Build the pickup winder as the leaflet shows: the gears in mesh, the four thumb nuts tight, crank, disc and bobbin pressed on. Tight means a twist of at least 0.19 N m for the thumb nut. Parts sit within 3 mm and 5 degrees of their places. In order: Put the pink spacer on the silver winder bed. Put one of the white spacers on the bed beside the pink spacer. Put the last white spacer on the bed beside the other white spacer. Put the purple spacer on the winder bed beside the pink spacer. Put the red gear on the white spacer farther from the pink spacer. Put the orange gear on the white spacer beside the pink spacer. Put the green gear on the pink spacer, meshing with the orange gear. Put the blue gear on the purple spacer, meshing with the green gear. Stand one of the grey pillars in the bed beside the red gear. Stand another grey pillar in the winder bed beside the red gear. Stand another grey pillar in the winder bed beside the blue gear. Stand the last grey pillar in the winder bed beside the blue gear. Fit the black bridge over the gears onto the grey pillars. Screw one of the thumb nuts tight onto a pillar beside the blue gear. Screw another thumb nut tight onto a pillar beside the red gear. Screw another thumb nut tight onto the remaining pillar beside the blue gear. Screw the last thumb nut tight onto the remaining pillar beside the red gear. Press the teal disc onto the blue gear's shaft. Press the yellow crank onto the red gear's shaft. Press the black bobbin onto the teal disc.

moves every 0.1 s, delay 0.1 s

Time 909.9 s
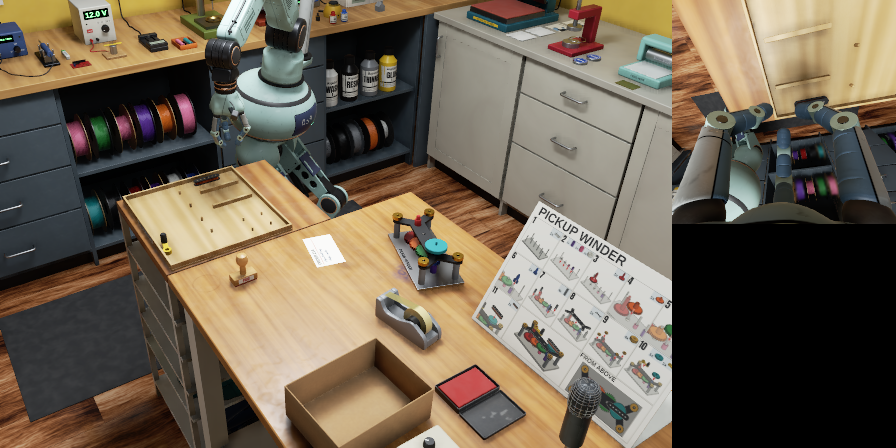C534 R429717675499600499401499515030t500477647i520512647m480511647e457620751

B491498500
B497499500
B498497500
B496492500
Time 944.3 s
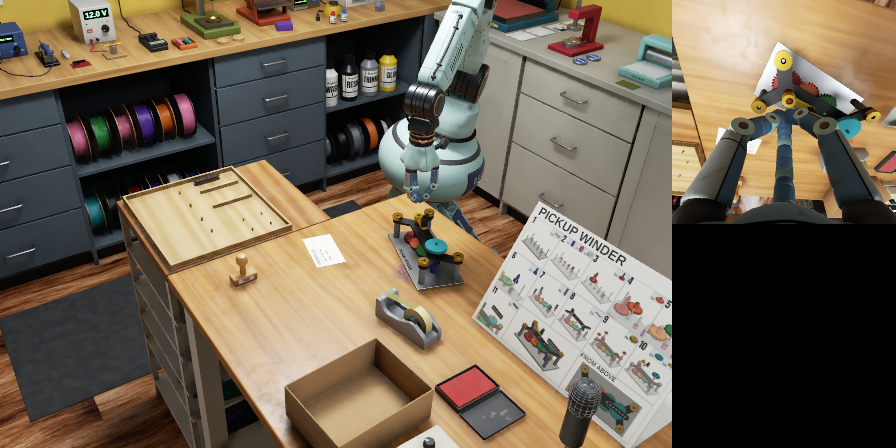C534 R556719604501600498524498403000t500494647i506504647m495504647e592606667

R499500500500501500500t500511494i487493492m513492491
R496500500500504500500t500512493i486492491m515491490
R493500499500507500500t500510495i489493493m512492493
R489500499500512500500t500512493i486492491m515491490
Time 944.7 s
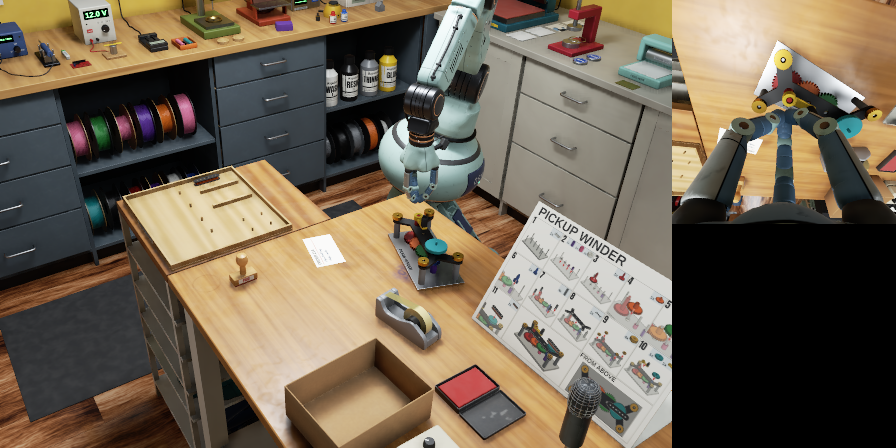C534 R555719604501600498521498402000t500494647i506504647m495504647e592606666

R486500499500515500500i485491491m515490490
R484501499500517500500t500508495i489494493m511493492
R483501498500518500500t500501498i497498497m503498497
R483501499500518500500t500495499i503501499m496501499
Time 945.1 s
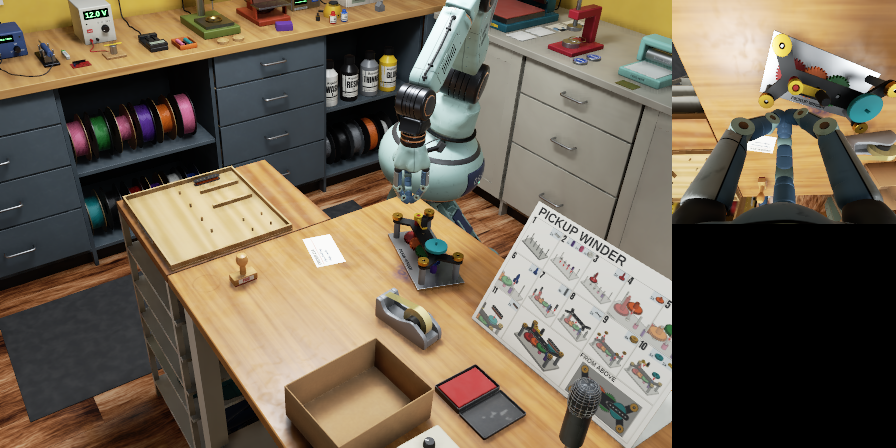C534 R550719603501600498500498400000t500494647i506504647m495504648e589608665

R483501499500517500500t500495500i504502500m496502500
R483501499500517500500t500496500m496502500
R483500499500517500500t500497500i503502500m497502500
R484500499500518500500
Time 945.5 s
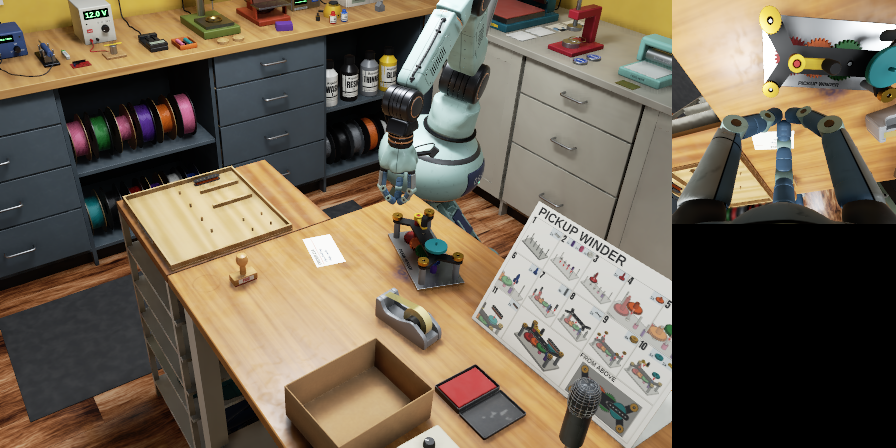C534 R541719603500600498471498404007t500488647i510505647m490506647e584610663

R484501498500518500500t500498500i502502500m498501500
R483501498500517500500
R484501499500517500500t500498500i502501500m498501500
R484501499500517501500
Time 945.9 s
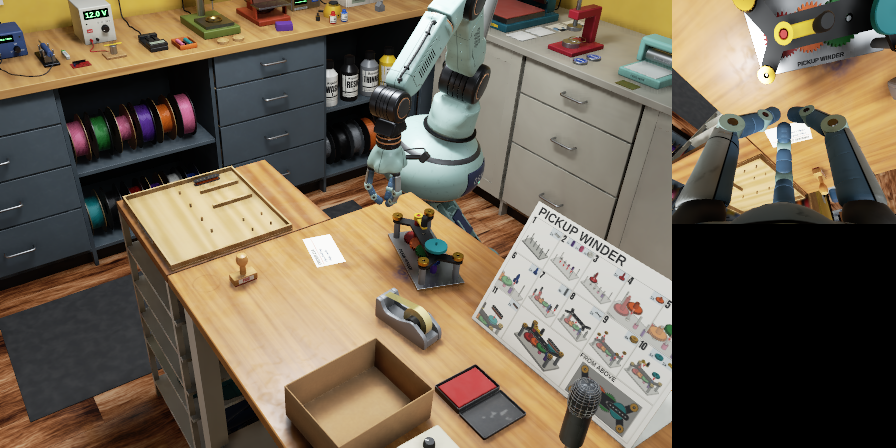C534 R534719602500600498447499415011t500486647i512507647m488507647e580612662

R483501499500517501500t500498500i502501500m498501500
R483501498500517500500
R483501498499517500500t500498500i502501500m498501500
R483501498499518500500
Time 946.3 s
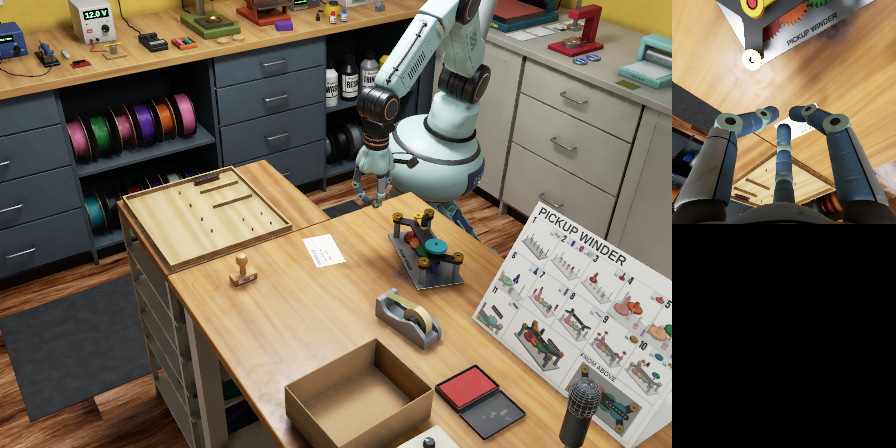C534 R527720601500600498427499432015t500484646i514508647m486508647e575614660

R484500499500518500500t500498500i502501500m498501500
R484500499500517500500
R483500498500517501500t500498500m498501500
R483501498500517501500
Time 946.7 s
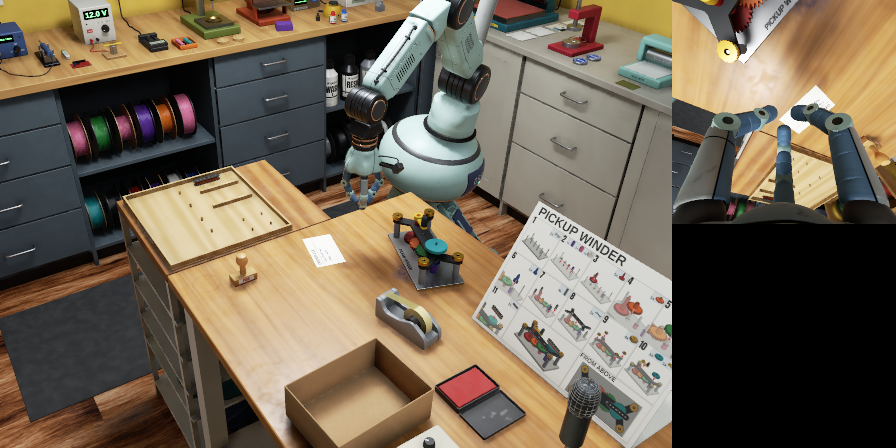C534 R520720601499600498411498454020t500482646i516509647m485509647e571617659

R484503499500517500500i501501500
R483503499500518500500t500499500
R482503499500518500500t500498500i502501500m499501500
R482503498500518500500
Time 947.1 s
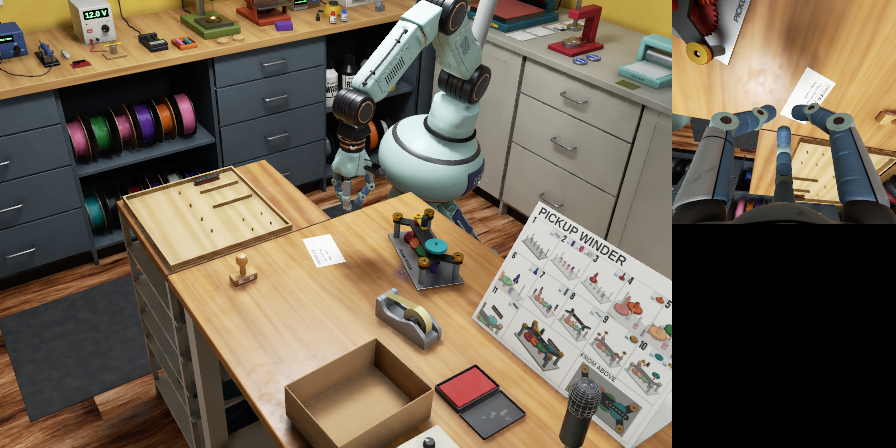C534 R513721600499600499403498476022t500481646i516509647m484509647e568619658

R483504498500518500500i502501500m498501500
R483504499500518500500t500499500
R483503500500518500500t500499500m498501500
R483503500500518501500t500499500
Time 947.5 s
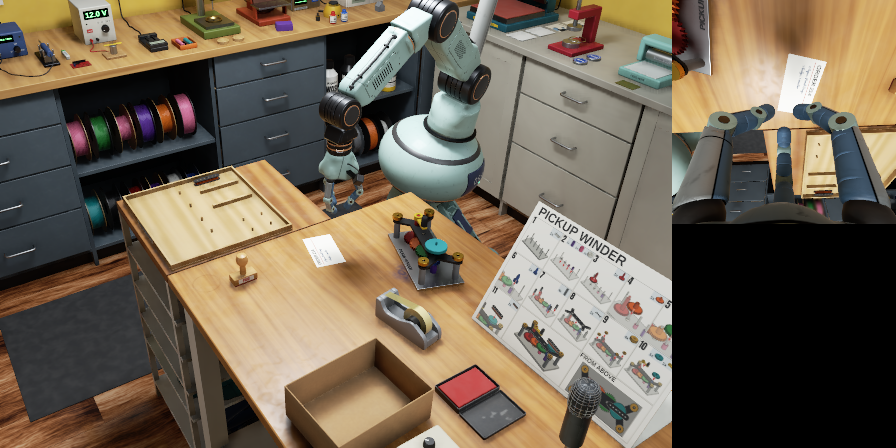C534 R506722599499600499400499503026t500479646i518510647m482510647e562624656

R483504499500517501500t500498500i501501500
R483503499499517500500
R483503500499518500500t500498500i502501500m499501500
R483503500500518500500
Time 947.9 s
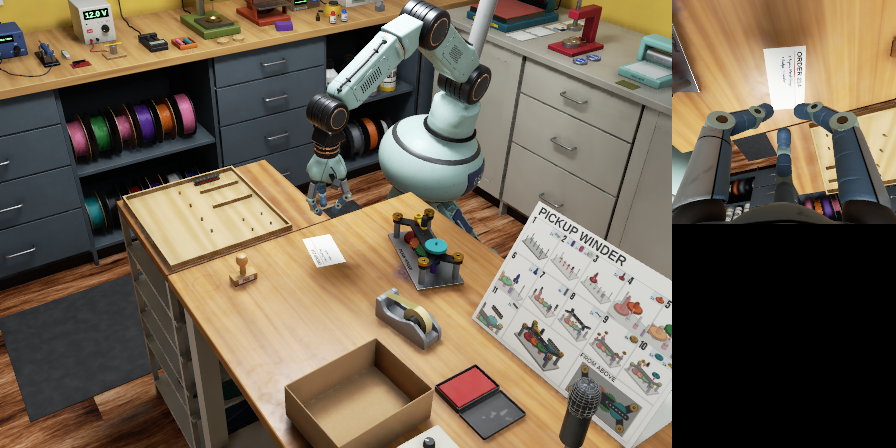C534 R497724599499600499405499533029t500477646i519511647m481511647e556629655

R484504499500517500500t500499500i502501500m498501500
R483504499500517500500t500499500
R483503499500518500500t500499500m498501500
R483503499500518501500t500499500
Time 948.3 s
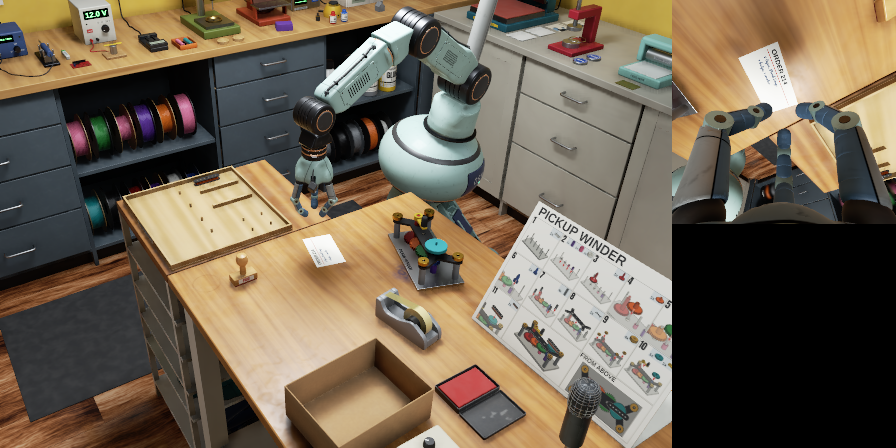C534 R491725599499600500416499554032t500476646i521512647m479512647e552633654

R483503499500517501500t500498500i501501500
R482503499500518500500
R482503499500518500500i502501500m499501500
R486503500500513500500
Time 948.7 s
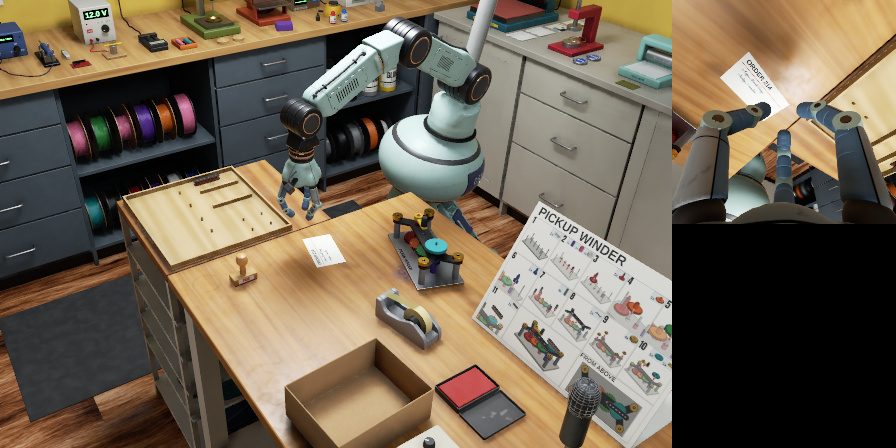C534 R484726598499600501433499574035t500474646i522513647m478513647e547639653

R491502500500509500500i501500500
hold
R499500500
hold
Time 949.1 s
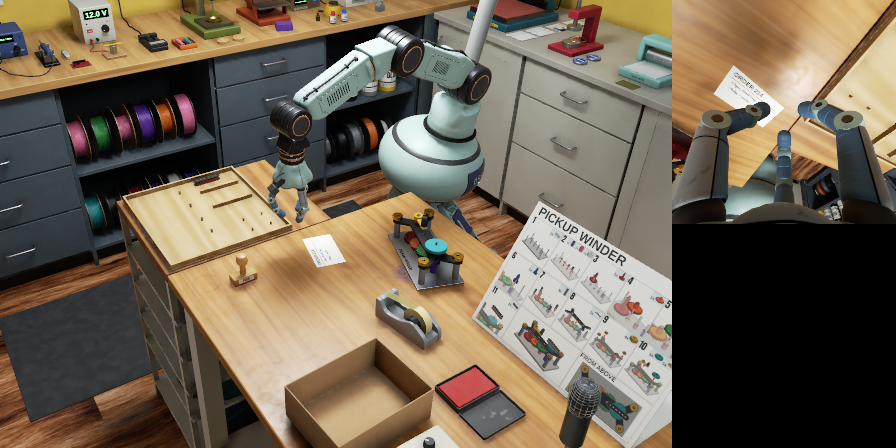C534 R479727598499600501445499583037t500474646i523513647m477514647e543644653

hold
B498502500
B494506500
B488511500
B482517500
